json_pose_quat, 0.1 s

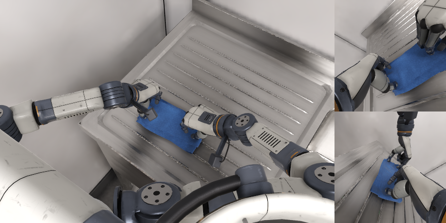R 350 -285 21, 18 18 -97, 67 70 25, 2, tips 15 34 125, 16 59 125, 6 44 75, -10 40 66, -21 39 59. L 452 -181 22, 1 -1 -100, -74 67 -1, 28, tips 15 -16 124, 15 -76 125, 6 -43 74, -10 -40 66, -21 -39 59. Camera -58 -207 846, 51 -2 -86, -13 -99 -5
{"right": {"position": [0.350, -0.285, 0.021], "rotation": [0.049, 0.367, 0.921, 0.117], "gripper": 0.002, "thumb": [0.015, 0.034, 0.125], "index": [0.016, 0.059, 0.125], "middle": [0.006, 0.044, 0.075], "ring": [-0.010, 0.040, 0.066], "little": [-0.021, 0.039, 0.059]}, "left": {"position": [0.452, -0.181, 0.022], "rotation": [0.001, -0.407, 0.913, -0.007], "gripper": 0.028, "thumb": [0.015, -0.016, 0.124], "index": [0.015, -0.076, 0.125], "middle": [0.006, -0.043, 0.074], "ring": [-0.010, -0.040, 0.066], "little": [-0.021, -0.039, 0.059]}}

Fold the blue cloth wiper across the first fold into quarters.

{"right": {"position": [0.350, -0.285, 0.020], "rotation": [0.049, 0.367, 0.921, 0.118], "gripper": 0.007, "thumb": [0.015, 0.030, 0.125], "index": [0.016, 0.060, 0.125], "little": [-0.021, 0.039, 0.060]}, "left": {"position": [0.453, -0.181, 0.022]}}
